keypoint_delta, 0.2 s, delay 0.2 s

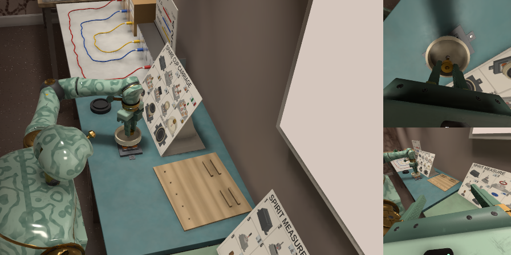R -54 1021 658, 40 22 89, 91 -24 -35, 110. L -137 1266 1439, -1 100 0, 52 0 85, 27. Base. Camera 1347, 5 65 76, 100 -8 0

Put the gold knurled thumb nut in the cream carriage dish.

R500500500 L491509505486501478514501523 B500500500
